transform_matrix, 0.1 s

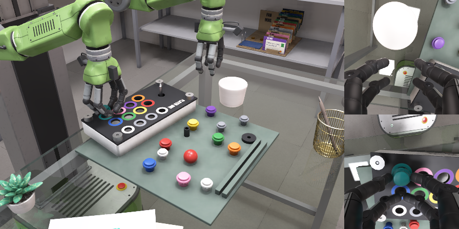R 352 -75 81, 3 -1 -100, 11 99 -1, 27, tips 19 -22 146, 18 21 146, -18 10 142, -18 -8 142. L 495 229 119, 0 0 -100, 16 -99 0, 40, tips 19 28 147, 18 -28 147, -18 -28 147, -18 28 147. Base. Camera 912 -600 551, -47 69 -55, 84 55 -2
right matrix: -0.994 0.109 0.029 0.352 0.109 0.994 -0.010 -0.075 -0.030 -0.007 -1.000 0.081; gripper: 0.027; thumb: 0.019 -0.022 0.146; index: 0.018 0.021 0.146; middle: -0.018 0.010 0.142; ring: -0.018 -0.008 0.142
left matrix: 0.987 0.158 -0.001 0.495 0.158 -0.987 0.002 0.229 0.000 -0.002 -1.000 0.119; gripper: 0.040; thumb: 0.019 0.028 0.147; index: 0.018 -0.028 0.147; middle: -0.018 -0.028 0.147; ring: -0.018 0.028 0.147
base: 0.000 0.000 0.000

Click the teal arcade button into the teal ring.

right matrix: -0.994 0.109 0.030 0.351 0.109 0.994 -0.010 -0.074 -0.031 -0.007 -0.999 0.075; gripper: 0.009; thumb: 0.019 -0.012 0.143; index: 0.018 0.007 0.142; middle: -0.018 0.009 0.142
left middle: -0.018 -0.027 0.147
